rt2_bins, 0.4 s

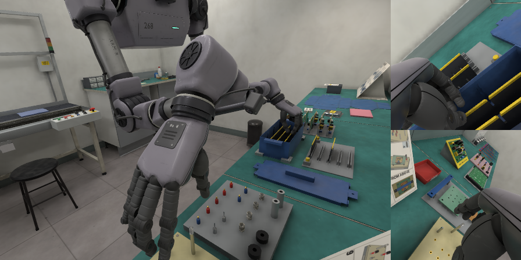R 466 -369 213, 0 0 -100, 11 -99 0, 96, tips 15 -12 123, 26 105 124, 5 106 125, -16 106 122, -40 102 103. L 440 366 85, 9 2 -100, -99 5 -9, 6, tips 14 -37 124, 21 -58 125, 5 -57 125, -12 -42 56, -28 -40 52. Base. Camera 621 -521 427, -59 72 -36, 79 62 -6

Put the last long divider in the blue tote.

0 128 128 128 128 128 128 0 128 128 128 128 128 128 128 128 128 128 128 128 128 128 128 128 128 130 128 128 128 236 128 128 128 128 128 128 128 127 127 128 128 128 128 128 128 128 128 128
